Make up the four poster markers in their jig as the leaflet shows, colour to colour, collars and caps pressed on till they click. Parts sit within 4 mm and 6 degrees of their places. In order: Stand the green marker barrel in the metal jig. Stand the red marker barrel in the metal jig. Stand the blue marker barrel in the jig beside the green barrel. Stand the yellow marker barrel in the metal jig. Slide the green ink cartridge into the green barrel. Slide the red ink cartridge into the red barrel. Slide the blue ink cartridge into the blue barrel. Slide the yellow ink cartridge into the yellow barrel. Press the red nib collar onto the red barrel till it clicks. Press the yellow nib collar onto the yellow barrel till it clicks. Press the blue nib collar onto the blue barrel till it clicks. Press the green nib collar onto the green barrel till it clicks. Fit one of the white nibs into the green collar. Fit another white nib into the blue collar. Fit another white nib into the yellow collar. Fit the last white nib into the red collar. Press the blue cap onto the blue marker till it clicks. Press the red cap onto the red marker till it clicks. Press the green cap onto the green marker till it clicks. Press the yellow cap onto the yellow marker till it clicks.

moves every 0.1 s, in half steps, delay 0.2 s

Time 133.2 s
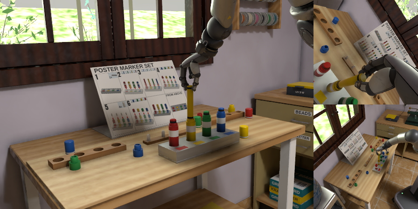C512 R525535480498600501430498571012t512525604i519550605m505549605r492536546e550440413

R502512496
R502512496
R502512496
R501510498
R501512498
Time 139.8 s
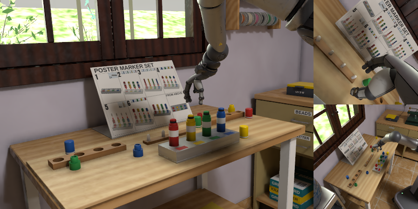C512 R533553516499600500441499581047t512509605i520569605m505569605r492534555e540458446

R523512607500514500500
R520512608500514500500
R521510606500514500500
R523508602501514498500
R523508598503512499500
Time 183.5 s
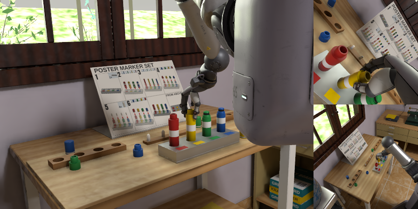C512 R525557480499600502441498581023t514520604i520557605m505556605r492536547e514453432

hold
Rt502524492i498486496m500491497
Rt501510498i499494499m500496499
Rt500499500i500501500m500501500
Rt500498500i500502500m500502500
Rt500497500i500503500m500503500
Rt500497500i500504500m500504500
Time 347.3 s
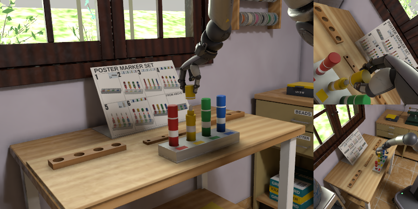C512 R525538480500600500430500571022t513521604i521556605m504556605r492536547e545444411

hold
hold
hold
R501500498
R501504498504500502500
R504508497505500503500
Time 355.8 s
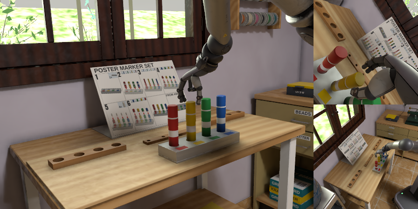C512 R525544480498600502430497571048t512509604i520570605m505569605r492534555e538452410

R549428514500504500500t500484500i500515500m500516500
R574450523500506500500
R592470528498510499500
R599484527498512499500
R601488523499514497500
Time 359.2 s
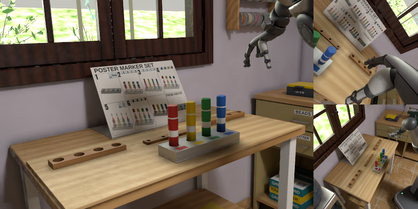C512 R583522500500600500451500587080t512493604i520585605m505586605r492534555e562432435

hold
hold
hold
hold
hold
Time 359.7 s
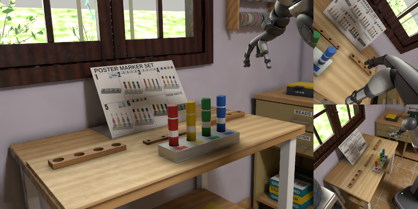C512 R583522500500600500451500587080t512493604i520585605m505586605r492534555e562432435

done
